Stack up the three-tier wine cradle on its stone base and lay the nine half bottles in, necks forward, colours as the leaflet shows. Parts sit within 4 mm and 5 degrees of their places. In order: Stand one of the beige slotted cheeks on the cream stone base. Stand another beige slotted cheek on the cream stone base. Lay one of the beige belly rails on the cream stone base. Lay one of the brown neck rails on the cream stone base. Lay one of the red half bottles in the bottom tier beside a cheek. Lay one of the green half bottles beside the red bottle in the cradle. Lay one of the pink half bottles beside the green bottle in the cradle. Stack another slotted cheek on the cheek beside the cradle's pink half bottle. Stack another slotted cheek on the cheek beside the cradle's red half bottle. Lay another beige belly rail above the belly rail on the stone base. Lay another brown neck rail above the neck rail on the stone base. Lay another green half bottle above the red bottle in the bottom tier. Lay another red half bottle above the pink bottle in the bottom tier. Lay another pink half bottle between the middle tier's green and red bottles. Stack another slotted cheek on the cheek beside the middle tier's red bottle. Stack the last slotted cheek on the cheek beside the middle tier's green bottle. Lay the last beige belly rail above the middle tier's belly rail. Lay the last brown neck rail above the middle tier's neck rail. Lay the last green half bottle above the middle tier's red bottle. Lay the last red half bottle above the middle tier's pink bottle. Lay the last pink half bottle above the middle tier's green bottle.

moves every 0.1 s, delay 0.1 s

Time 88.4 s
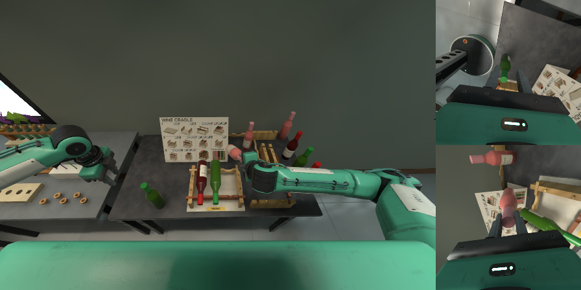C549 R521635339485556581512583445026e622607291 L396629313500600500489500599037e336569242 E500549

R485504460520504504500e480538485
R487509461520505503500e477537484
R489518465520505503500e478536482
R491525470521505503500e479533479
R494532476521505502500e480529480
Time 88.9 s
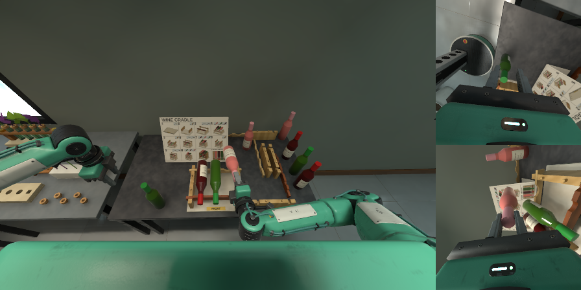C549 R514643320490524597503597476026e611626282 L396628313500600500489500599037e336569242 E500549

R496536481521505502500e479525482
R498541486518504501500e479522485
R499543489514503501500e482522480
R501538494509502500500e488519476
R501529496505501500500
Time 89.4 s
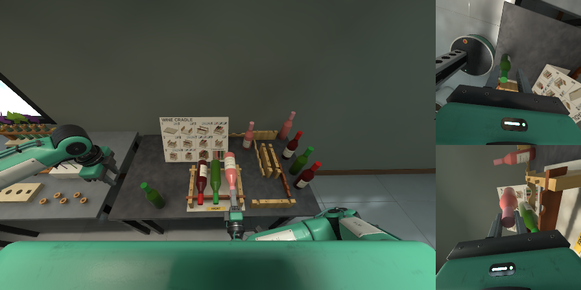C549 R513665314497499600500600501026e602638271 L397628313500600500489500599037e336569242 E500549

R502513499
hold
hold
hold
R501497499505500500500
